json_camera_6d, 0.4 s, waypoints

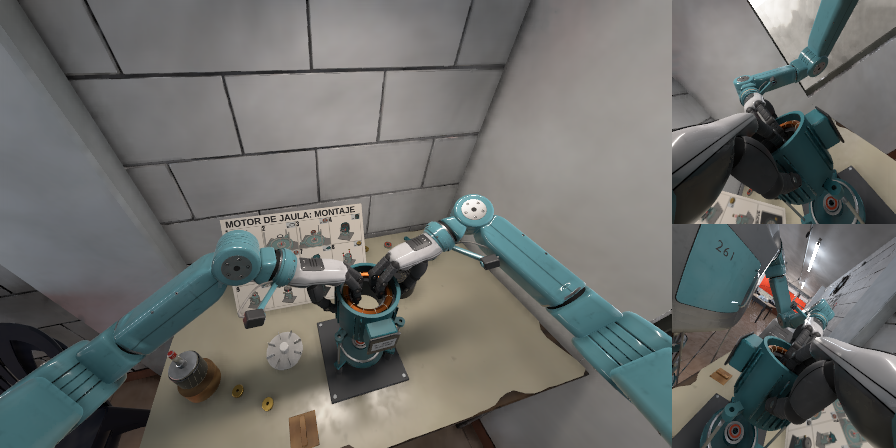R 111 141 467, -32 86 39, -91 -16 -38, 31, tips 15 24 124, 21 69 125, 4 70 126. L 15 157 446, 36 75 56, -89 45 -3, 30, tips 14 -25 124, 21 -69 125, 4 -71 125. Base. Camera 1431, 0 -77 -63
{"right": {"position": [0.111, 0.141, 0.467], "rotation": [0.263, 0.480, -0.837, -0.910, -0.165, -0.381], "gripper": 0.031, "thumb": [0.015, 0.024, 0.124], "index": [0.021, 0.069, 0.125], "middle": [0.004, 0.070, 0.126]}, "left": {"position": [0.015, 0.157, 0.446], "rotation": [0.271, 0.485, -0.831, -0.893, 0.450, -0.029], "gripper": 0.030, "thumb": [0.014, -0.025, 0.124], "index": [0.021, -0.069, 0.125], "middle": [0.004, -0.071, 0.125]}, "base": [0.000, 0.000, 0.000]}

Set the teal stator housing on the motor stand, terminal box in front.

{"right": {"position": [0.112, 0.145, 0.470], "rotation": [0.262, 0.479, -0.837, -0.905, -0.178, -0.386], "gripper": 0.016, "thumb": [0.020, 0.059, 0.111], "index": [0.020, 0.047, 0.117], "middle": [0.004, 0.057, 0.120]}, "left": {"position": [0.014, 0.163, 0.450], "rotation": [0.271, 0.485, -0.832, -0.890, 0.454, -0.026], "gripper": 0.015, "thumb": [0.019, -0.061, 0.110], "index": [0.021, -0.045, 0.116], "middle": [0.004, -0.058, 0.121]}, "base": [0.000, 0.000, 0.000]}
